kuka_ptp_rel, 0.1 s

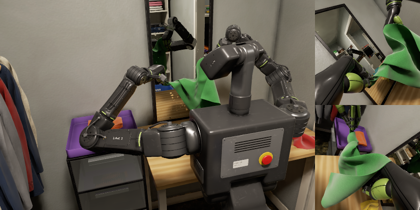R joints 99 30 -50 92 92 -100 14, 461 -91 1229, -3 -2 -100, 64 77 -3, 0, tips 14 41 125, 21 50 126, 3 48 125, -13 47 122, -27 49 110. L joints 69 56 -28 125 76 -64 24, 458 141 1226, 47 -40 -79, -60 51 -61, 0, tips 12 -47 124, 21 -52 126, 1 -50 127, -12 -47 122, -28 -49 110. Torso joints 407. Base. Camera -603 381 1580, 90 -17 -40, -21 -98 -6

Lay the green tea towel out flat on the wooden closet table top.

R: SET_thumb({thumb_x -1.4, thumb_y -8.8, thumb_z 3.8})
R: SET_index({index_x 0.0, index_y 7.0, index_z 2.0})
R: SET_middle({middle_x 0.3, middle_y 5.4, middle_z 1.2})
R: SET_ring({ring_x 0.0, ring_y 4.0, ring_z 0.0})
R: SET_little({little_x 0.0, little_y 4.0, little_z 0.0})
